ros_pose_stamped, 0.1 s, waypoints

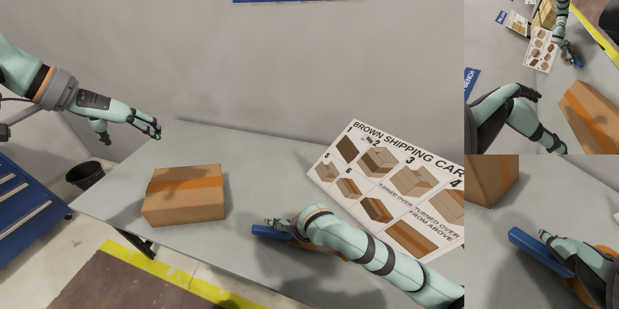R 348 -139 23, -35 36 -86, 90 -14 -42, 0, tips 54 80 67, 20 78 89, 4 72 94. L 431 215 372, 33 9 -94, -26 97 0, 81, tips 13 10 103, 18 -89 104, 4 -89 106. Base. Head 0 33. Camera 156 0 564, 75 0 -66, 0 -100 0
right_pose: {position: {x: 0.3476, y: -0.1389, z: 0.0232}, orientation: {x: -0.756, y: -0.600, z: 0.023, w: 0.260}}
right_gripper: {position: 0.0000}
right_thumb: {thumb_x: 0.0538, thumb_y: 0.0800, thumb_z: 0.0671}
right_index: {index_x: 0.0202, index_y: 0.0776, index_z: 0.0894}
right_middle: {middle_x: 0.0039, middle_y: 0.0717, middle_z: 0.0943}
left_pose: {position: {x: 0.4306, y: 0.2151, z: 0.3719}, orientation: {x: -0.127, y: 0.976, z: 0.022, w: 0.174}}
left_gripper: {position: 0.0806}
left_thumb: {thumb_x: 0.0126, thumb_y: 0.0101, thumb_z: 0.1032}
left_index: {index_x: 0.0178, index_y: -0.0891, index_z: 0.1042}
left_middle: {middle_x: 0.0035, middle_y: -0.0893, middle_z: 0.1056}
base: {forward: 0.0000, left: 0.0000, turn_left: 0.000}
head: {pan: 0.000, tilt: 0.574}

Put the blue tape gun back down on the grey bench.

right_pose: {position: {x: 0.3534, y: -0.1391, z: 0.0219}, orientation: {x: -0.757, y: -0.606, z: 0.006, w: 0.246}}
right_thumb: {thumb_x: 0.0536, thumb_y: 0.0804, thumb_z: 0.0667}
right_index: {index_x: 0.0194, index_y: 0.0700, index_z: 0.0886}
right_middle: {middle_x: 0.0040, middle_y: 0.0714, middle_z: 0.0940}
left_pose: {position: {x: 0.4304, y: 0.2155, z: 0.3718}, orientation: {x: -0.121, y: 0.977, z: 0.021, w: 0.175}}
left_thumb: {thumb_x: 0.0128, thumb_y: 0.0103, thumb_z: 0.1032}
left_index: {index_x: 0.0178, index_y: -0.0891, index_z: 0.1038}
left_middle: {middle_x: 0.0036, middle_y: -0.0895, middle_z: 0.1055}
base: {forward: 0.0000, left: -0.0008, turn_left: 0.001}
head: {pan: 0.002, tilt: 0.574}
